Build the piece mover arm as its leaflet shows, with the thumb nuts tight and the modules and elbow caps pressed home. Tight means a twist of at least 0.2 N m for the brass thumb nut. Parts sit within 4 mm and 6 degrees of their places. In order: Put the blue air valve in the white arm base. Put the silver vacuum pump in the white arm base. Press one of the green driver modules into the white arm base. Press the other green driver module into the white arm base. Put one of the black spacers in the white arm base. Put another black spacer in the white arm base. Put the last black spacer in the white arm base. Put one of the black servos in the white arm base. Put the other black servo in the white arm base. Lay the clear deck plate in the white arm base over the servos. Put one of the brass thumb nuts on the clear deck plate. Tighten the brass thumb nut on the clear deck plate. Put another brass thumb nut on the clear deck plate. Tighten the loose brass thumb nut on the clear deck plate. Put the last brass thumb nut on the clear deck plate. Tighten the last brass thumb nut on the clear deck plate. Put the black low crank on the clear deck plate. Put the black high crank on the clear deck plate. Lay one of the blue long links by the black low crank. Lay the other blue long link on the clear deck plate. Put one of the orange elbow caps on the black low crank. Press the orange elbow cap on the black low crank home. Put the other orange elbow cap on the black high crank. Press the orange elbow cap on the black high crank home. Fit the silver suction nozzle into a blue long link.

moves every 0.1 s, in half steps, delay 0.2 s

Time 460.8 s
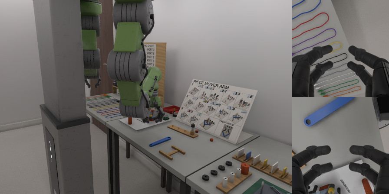C514 R511600497500600501401500488031t519476631i518524631m482524631r482477631e491553426 L408570595500600500402500479030t518523647i518477647m482477646r482523647e425535525

R537514428499608502500
R531530443498586499500
R520548460498560499500
R510554477498532499500
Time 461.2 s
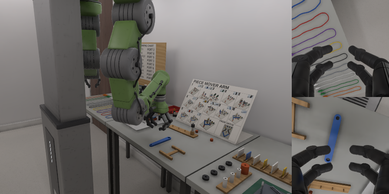C514 R519602482499600501422499562031t519476631i518524631m482524631r482477631e487555415 L408570595500600500402500479030t518523647i518477647m482477646r482523647e425535525

R504544491
R502526497
R500510497500500500500
hold
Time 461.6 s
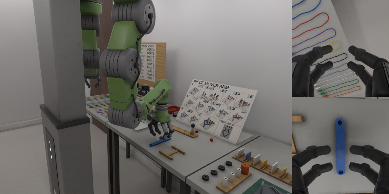C514 R521612479500600500436500577031t519476631i518524631m482524631r482477631e484557411 L408570595500600500402500479030t518523647i518477647m482477646r482523647e425535525

hold
R498512499
R499524502
R499532502
R500530500
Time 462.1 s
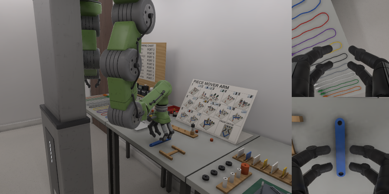C514 R521614479500600500436500577031t519476631i518524631m482524631r482477631e484557411 L408570595500600500402500479030t518523647i518477647m482477646r482523647e425535525

R500520497
hold
hold
Rt500504500i500497500m500497500r500503500
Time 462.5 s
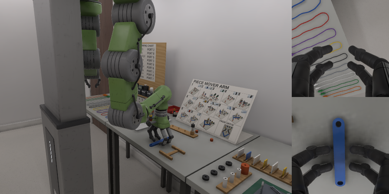C514 R521619479500600500436500577031t519476631i518524631m482524631r482477631e484558411 L408570595500600500402500479030t518523647i518477647m482477646r482523647e425535525

Rt500506500i500495500m500495500r500505500
Rm500495500r500505500
Ri500495500m500495500r500505500
Rt500502500i500495500m500495500r500505500
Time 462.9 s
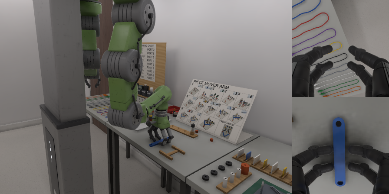C514 R521619479500600500436500577024t519481631i518521631m482521631r482480631e484558411 L408570595500600500402500479030t518523647i518477647m482477646r482523647e425535525

Rt500502500i500495500m500495500r500505500
Rt500503500i500495500m500500499r500500499
Rt500501500i500501500m500501500r500500499
Rt500501498i500496498m500495498r500506497
Rt500503497i500492496m500490496r500510496
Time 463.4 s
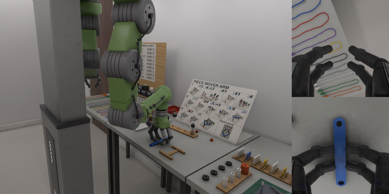C514 R521619479500600500436500577016t519483631i518516631m482517631r482483631e484558411 L408570595500600500402500479030t518523647i518477647m482477646r482523647e425535525

Rt500506496i500489494m500487494r500513494
Rm500489495
Ri500491495
hold
hold
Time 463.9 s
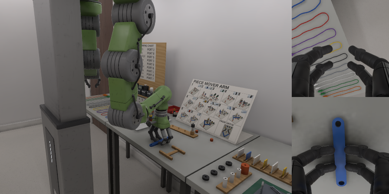C514 R521619479500600500436500577014t519484630i518515630m482516630r482484631e484558411 L408570595500600500402500479030t518523647i518477647m482477646r482523647e425535525

R498482499
R498460503500494500500
R490438520500474500500
R481430538500450500500
R470436563500418500500
